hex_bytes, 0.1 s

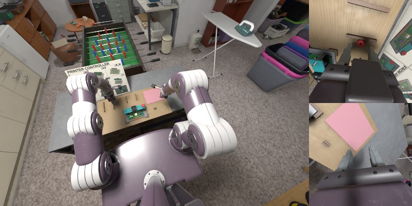R 62 672 488, -10 87 49, 18 -47 87, 50. L -341 750 459, 0 100 0, -34 0 94, 51. Base. Camera 808, 0 86 51, 100 0 0

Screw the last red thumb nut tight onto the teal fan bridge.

800800800800800800788800800800800800800752800800800
